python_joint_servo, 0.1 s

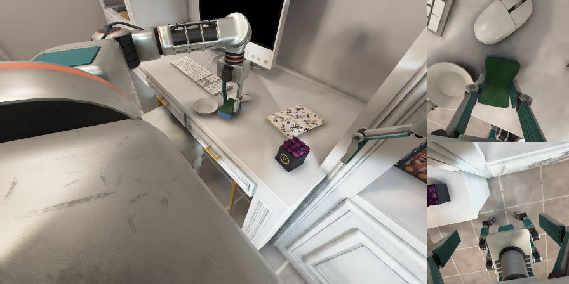R joints 122 11 -88 97 -109 115 -131, 495 3 206, 0 0 -100, 0 -100 0, 144. L joints 93 68 -77 92 123 -113 79, 580 511 45, -1 0 -100, 32 -95 0, 44. Torso joints 179. Camera 166 64 489, 40 54 -74, 80 -59 0
right.servo_j([2.136, 0.198, -1.531, 1.687, -1.905, 1.999, -2.295])
right.gripper.move(0.144)
left.servo_j([1.616, 1.193, -1.348, 1.610, 2.154, -1.980, 1.380])
left.gripper.move(0.044)
torso.move(0.179)

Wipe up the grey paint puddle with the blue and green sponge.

left.servo_j([1.590, 1.192, -1.349, 1.608, 2.120, -1.941, 1.377])
left.gripper.move(0.042)
